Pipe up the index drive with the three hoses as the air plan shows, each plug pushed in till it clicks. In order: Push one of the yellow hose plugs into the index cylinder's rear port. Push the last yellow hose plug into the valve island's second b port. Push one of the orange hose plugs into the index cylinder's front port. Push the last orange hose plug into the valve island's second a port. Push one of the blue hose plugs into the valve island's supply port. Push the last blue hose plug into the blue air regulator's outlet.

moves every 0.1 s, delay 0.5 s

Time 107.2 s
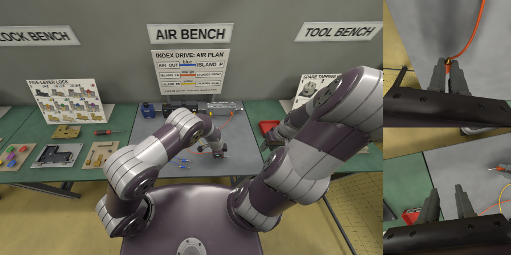C554 R587649327500600505400500498032e562537289 L540686336533594498504500600013e492576307

L462496544501464500500
L461496543501464500500
L460496543501464500500
L461496543501464501500
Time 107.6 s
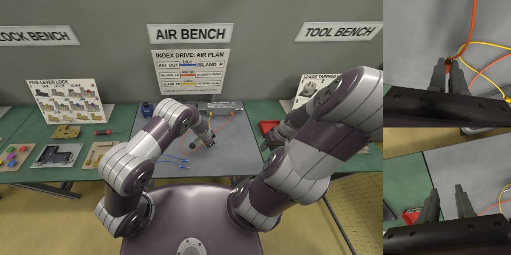C554 R588649327500600505400500498032e562537289 L525684355530594515454500589013e485572314

L464498542501467501500
L470500540501472501500
L481504536501480500500
L489507532501488500500
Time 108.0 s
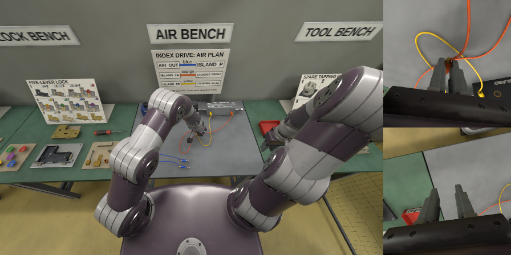C554 R588649327500600505400500498032e562537289 L508682375517595528413501549013e479572324

L495506522501493501500
L497503513
L499501505501499500500
L499500501
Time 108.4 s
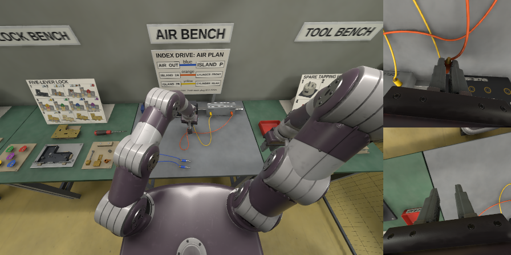C554 R588649327500600505400500498032e562537289 L496682391504595532401501511013e476576328

hold
hold
L498499504
L498499508
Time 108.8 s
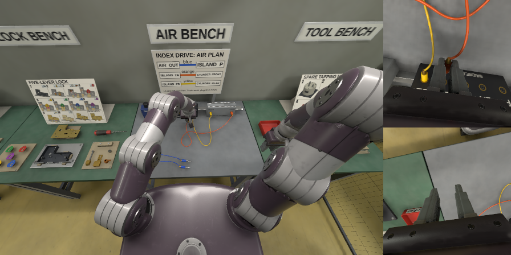C554 R588649326500600505400500498032e562537289 L493685401499595533400500498013e475585333

L498499510
L498499511500500500500
L499499513
L499498516
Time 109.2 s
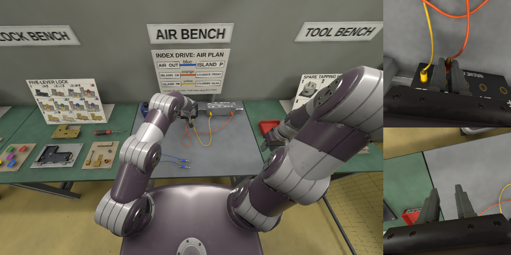C554 R588649327500600505400500498032e562537289 L493685402499594533400500498013e475585333

L498499518
L498499518
L498500518
L498500518
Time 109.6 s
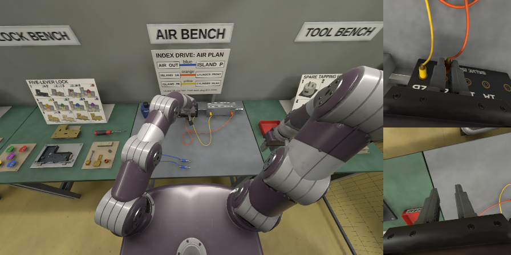C554 R588649327500600505400500498032e562537289 L493684407499595532400500498013e475590335

hold
hold
L498499512
hold
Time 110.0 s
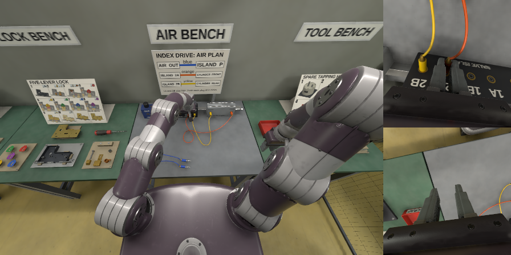C554 R588649327500600506400500498032e562537290 L493684413499595531400500498013e474596338

L498499511
L499499505
L499499498
L499499496
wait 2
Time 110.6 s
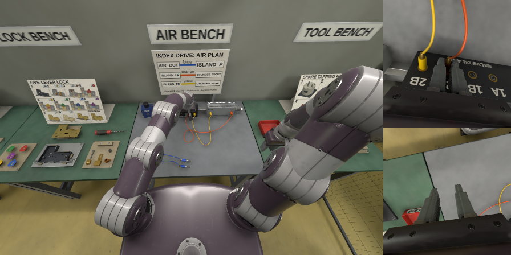C554 R588649327500600506400500498032e562537291 L493684414499595530400500498013e474598339

hold
hold
hold
L499498498
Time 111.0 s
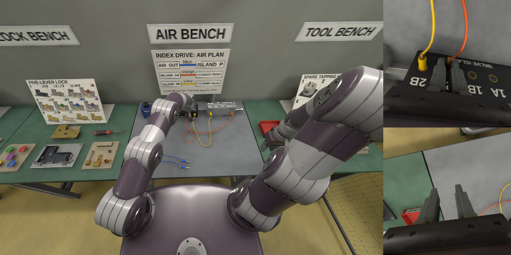C554 R588649327500600505400500498032e562537288 L493685412500595532400500498013e474594336

hold
hold
hold
L499499498500500500519
hold
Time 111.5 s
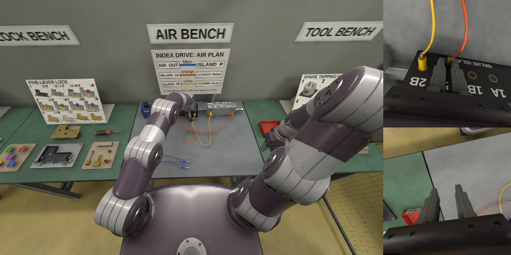C554 R588649326500600505400500498032e562537288 L493685412500595533400500498013e474594336

hold
hold
L499499499
L499496497
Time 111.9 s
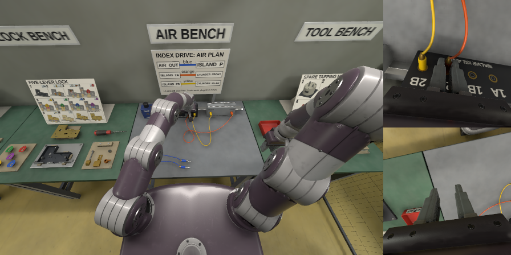C554 R588649326500600505400500498032e562537288 L493685412499595532400500498021e474594336

L499492494
L500486487500503500500
L499482480499507500500
L498485469499516500500
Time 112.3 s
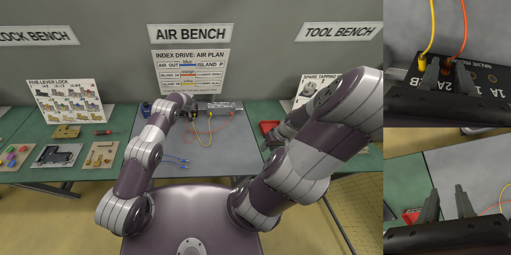C554 R588649327500600505400500498032e562537289 L493685412499595532400500498032e474594337

L497491459498525500500
L495497452497531501500
L495500449496534501500
L495502447496535501500
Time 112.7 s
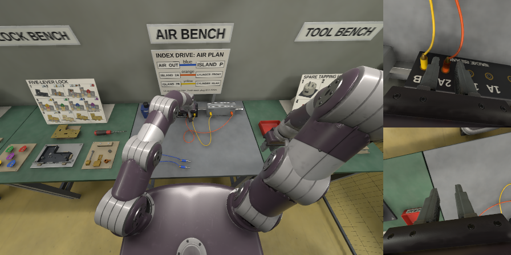C554 R588649326500600505400500498032e562537289 L493680407501595532400500503032e474586334

L495503446497536501500
L494503446497536502500
L494502446497536502500
L494502445497537502500
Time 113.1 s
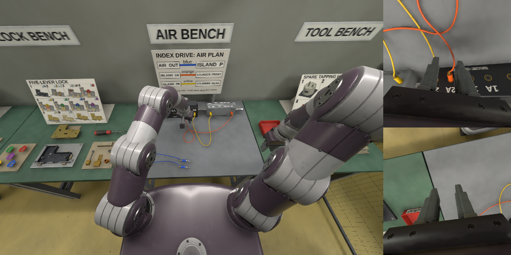C554 R588649327500600505400500498032e562537289 L492678389512596527410500543032e470572328

L494502447498536503500
L494503447499534503500
L494506449499531502500
L494509453499525501500
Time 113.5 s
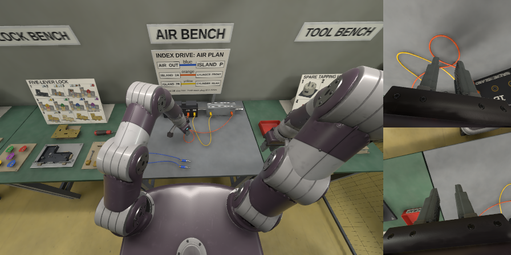C554 R588649327500600505400500498032e562537289 L490679369520597516438499578032e467567323

L495512459499520500500
L496510470499514500500
L498506482499508500500
L499503491
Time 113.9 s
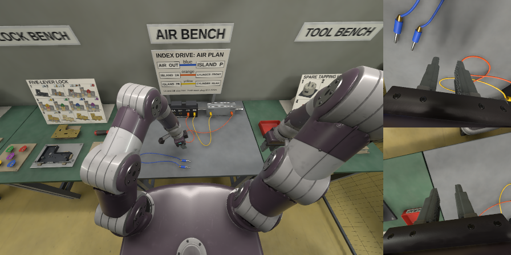C554 R588649327500600505400500498032e562537289 L487681345521598503489499599032e465562314

hold
hold
L500510499500501500497
L501520499500502500507
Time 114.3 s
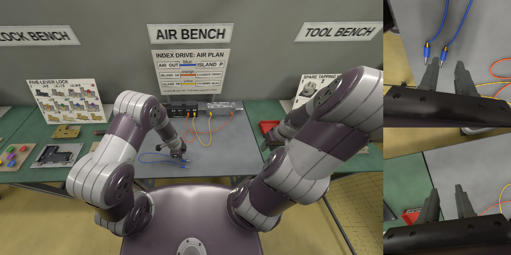C554 R588649327500600505400500498032e562537289 L486685333521598498510500599032e465564310

L501523500
L500518500
L499511499
L499504499
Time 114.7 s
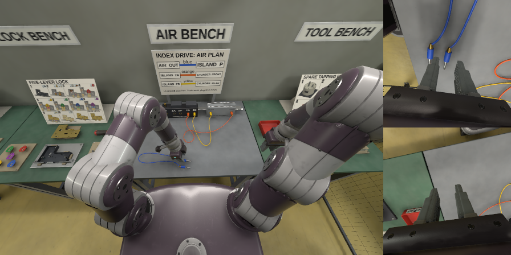C554 R588649327500600505400500498032e562537289 L486686332521598498511500599032e465564310

hold
hold
hold
L499499500500500500472
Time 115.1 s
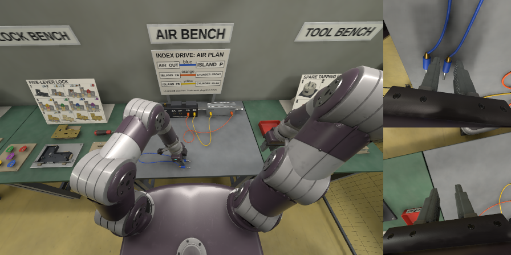C554 R588649327500600505400500498032e562537289 L486695332521598497513501599029e467572313

hold
hold
hold
hold
hold
